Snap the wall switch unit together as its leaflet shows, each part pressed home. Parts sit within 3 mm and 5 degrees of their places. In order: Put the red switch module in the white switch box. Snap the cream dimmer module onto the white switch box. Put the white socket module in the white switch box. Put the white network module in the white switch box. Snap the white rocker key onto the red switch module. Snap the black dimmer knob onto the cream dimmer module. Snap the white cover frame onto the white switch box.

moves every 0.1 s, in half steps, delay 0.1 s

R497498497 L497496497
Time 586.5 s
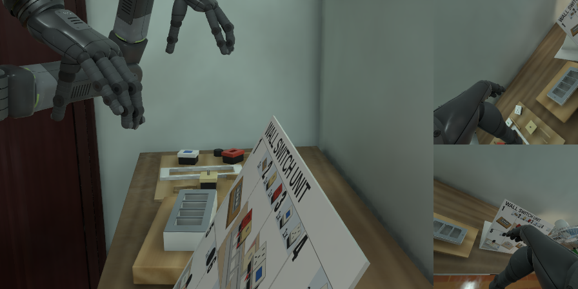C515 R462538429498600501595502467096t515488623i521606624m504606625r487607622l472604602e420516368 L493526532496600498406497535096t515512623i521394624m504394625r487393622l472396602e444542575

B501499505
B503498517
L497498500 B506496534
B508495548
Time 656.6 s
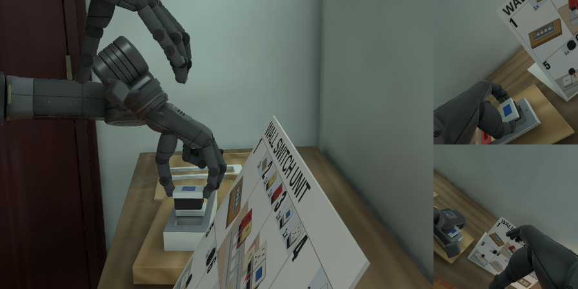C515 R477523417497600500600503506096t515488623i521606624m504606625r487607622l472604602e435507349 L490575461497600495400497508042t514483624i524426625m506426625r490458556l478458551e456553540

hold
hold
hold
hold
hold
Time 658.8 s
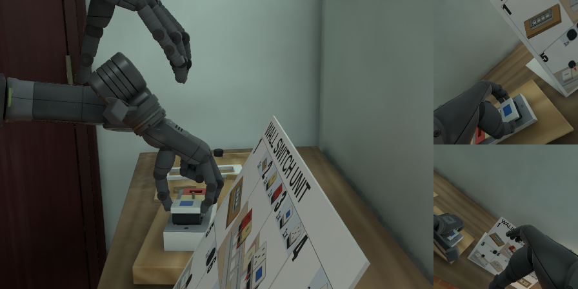C515 R477523417497600500600503506096t515488623i521606624m504606625r487607622l472604602e435507349 L489582461497600497400497506042t514483624i524426625m506426625r490458556l478458551e455557540

L496514502
L496504502
hold
hold
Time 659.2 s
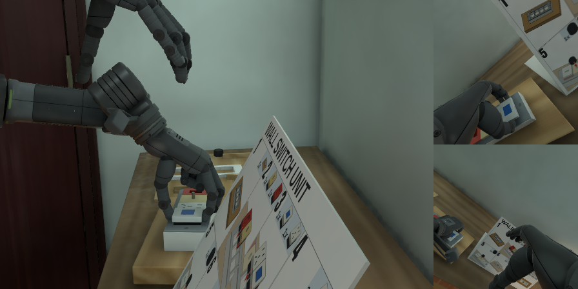C515 R477523417497600500600503506096t515488623i521606624m504606625r487607622l472604602e435507349 L489585462497600497400497506042t514482624i524426625m506425625r490458556l478458551e454559541

Lt501490499i499507500m500507499
L497496503t500497500i500502500m500502500
L497492503t500501500i500499500m500499500
L496486502t500501500
L496474502t500502500i500498500m500498500
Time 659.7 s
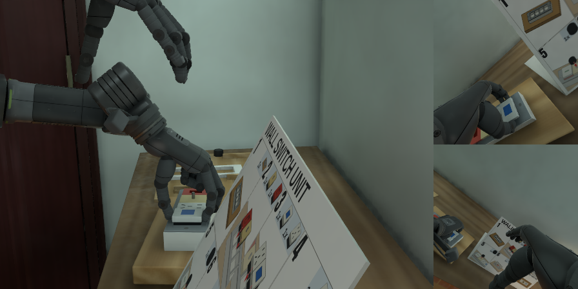C515 R477523417497600500600503506096t515488623i521606624m504606625r487607622l472604602e435507349 L489585462497600497400497507044t514483624i524424625m506424626r490458556l478458551e454559541

L492468500t500502500i500498500m500498500
L478478504t500505500i500495500m500494500r500501501l500501501e501482501
L466494505t501506500i500493500m500493500r500501504l500501504e500482508
L472512504l500501503e498486511
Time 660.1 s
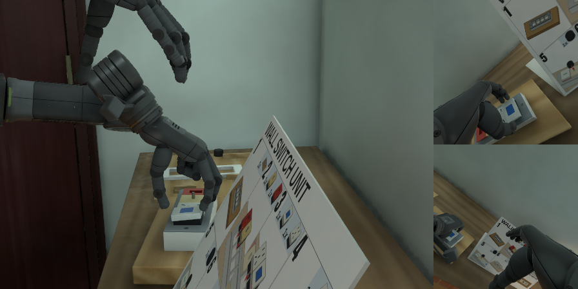C515 R477522417497600500600503506096t515488623i521606624m504606625r487607622l472604602e435507349 L487580462496600497400497506050t514486624i524421625m506421626r490458556l478459551e455556540

L487522502r500501507l501501506e498494509
L496520502
L497514500r500501505l501501504
L497514500i499499500
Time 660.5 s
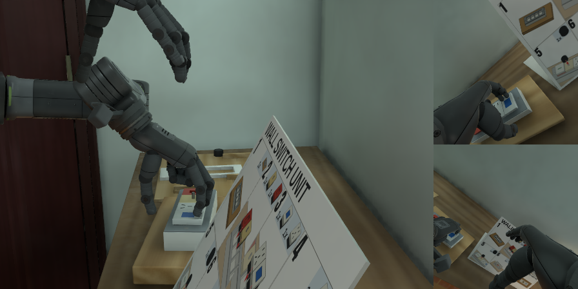C515 R477522417497600500600503506096t515488623i521606624m504606625r487607622l472604602e435507349 L484583462497600497400498506060t515491624i524416625m506416625r490460564l479460558e455554542

hold
L496512502502500504500
Lm501499501
Lm501499501
